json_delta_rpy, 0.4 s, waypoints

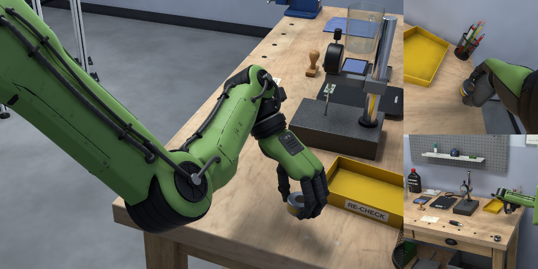R 380 -522 58, -3 -8 -100, -40 -91 9, 40, tips 16 19 124, 21 76 125, 3 73 125, -12 68 122. Camera -297 -626 605, 78 34 -52, 40 -92 0

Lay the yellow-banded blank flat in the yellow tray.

{"arm": {"position": {"x": 38.9, "y": -34.3, "z": 25.6}, "rotation": {"roll": 1.8, "pitch": -0.7, "yaw": -0.4}, "grip": 0.27, "thumb": {"thumb_x": 0.0, "thumb_y": 23.0, "thumb_z": -5.0}, "index": {"index_x": -0.8, "index_y": -16.0, "index_z": -3.1}, "middle": {"middle_x": 0.7, "middle_y": -8.3, "middle_z": -2.2}, "ring": {"ring_x": 0.0, "ring_y": 0.3, "ring_z": 0.0}}}
